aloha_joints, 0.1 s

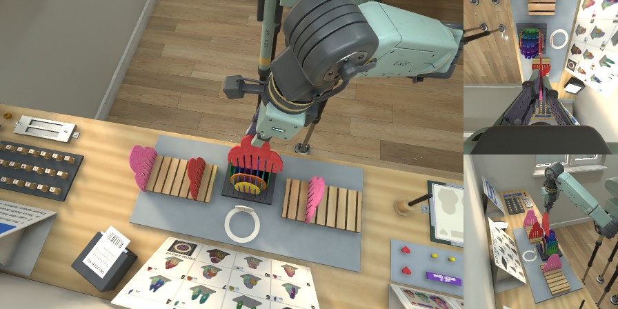R joints -48 124 59 80 48 109 34, 655 -78 1206, 1 -24 -97, 100 2 0, 2. Torso joints 611. Camera 870 -55 1650, -36 -14 -92, -22 97 -6
[-0.839, 2.159, 1.038, 1.400, 0.832, 1.909, 0.598, 0.02, 0.611]

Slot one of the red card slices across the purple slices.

[-0.826, 2.128, 0.984, 1.463, 0.836, 1.913, 0.512, 0.00, 0.609]
